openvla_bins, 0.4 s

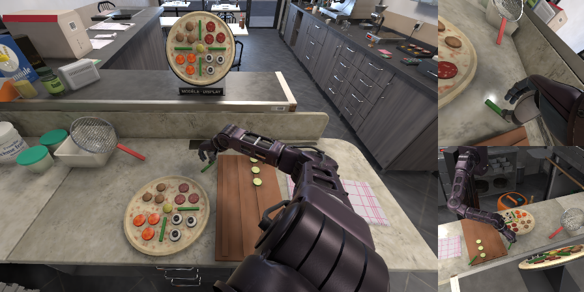R -49 58 767, -1 72 69, -76 -45 46, 17, tips 13 25 104, 20 54 105, 6 55 105, -9 34 56, -18 33 50. Base. Head -48 44. Camera 630, 0 -71 -70

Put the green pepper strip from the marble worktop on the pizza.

129 127 129 128 129 128 56 128 128 128 128 128 128 128 128 128 128 128 128 128 128 128 128 128 128 128 128
